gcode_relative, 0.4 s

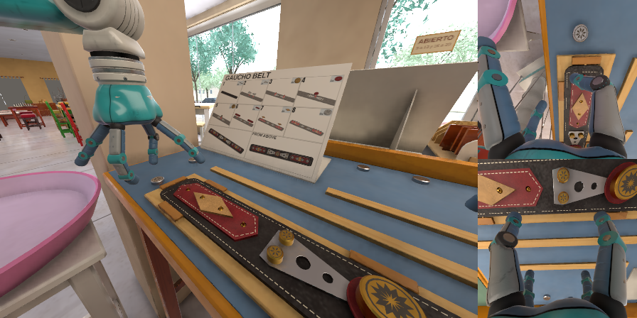R 293 -235 945, 0 0 -100, 97 24 0, 126, tips 0 -73 123, 73 0 123, 0 72 124, -71 0 125. L 376 224 943, 0 0 -100, 97 25 0, 54, tips 0 34 123, 97 0 108, 0 -34 123, -96 0 108. Base. Camera 168 18 1059, 91 18 -38, 19 -98 0

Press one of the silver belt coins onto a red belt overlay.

T1 G91 G1 X20.8 Y-0.2 Z-2.4 A0.0 B0.0 C0.0 S108.4
T1 M100 (thumb) 0.0 13.4 0.6
T1 M100 (index) -13.5 0.0 0.0
T1 M100 (middle) 0.0 -12.3 0.2
T1 M100 (ring) 13.5 0.0 0.3
T2 G91 G1 X16.5 Y8.2 Z0.1 A0.0 B0.0 C0.0 S54.5
